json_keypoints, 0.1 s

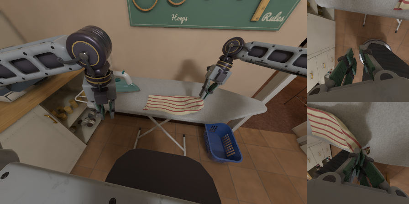R 547 -180 988, -30 29 -91, -8 -96 -28, 2. L 319 230 1042, -2 18 -98, 45 -88 -17, 20. Camera 104 13 1347, 69 12 -71, 17 -99 0
{"right": {"points": [583.8, -214.9, 1096.4, 548.4, -169.1, 990.7, 546.5, -190.6, 984.4]}, "left": {"points": [321.8, 209.1, 1160.4, 328.2, 213.1, 1038.9, 310.2, 247.9, 1045.6]}}

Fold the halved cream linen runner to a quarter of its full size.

{"right": {"points": [558.2, -210.3, 1101.2, 519.8, -165.5, 996.2, 518.0, -184.6, 990.6]}, "left": {"points": [321.2, 209.5, 1160.5, 327.6, 213.4, 1039.1, 309.6, 248.2, 1045.8]}}
